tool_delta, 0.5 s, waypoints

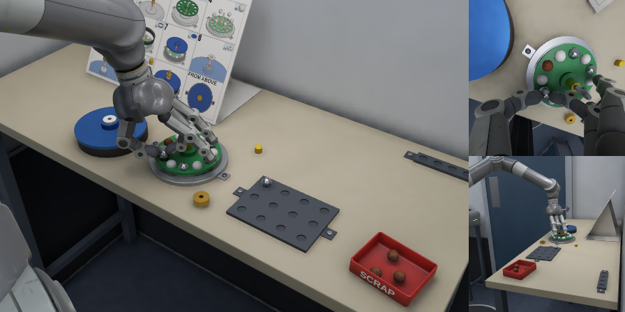R -141 665 863, 22 97 0, 97 -22 -2, 12, tips 0 -21 158, 30 94 176, 0 15 161, -30 94 177. Camera 701, 0 61 79, 100 0 0

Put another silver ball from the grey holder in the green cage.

R500498505500500500488t500502500i500500500m500497499r500500500
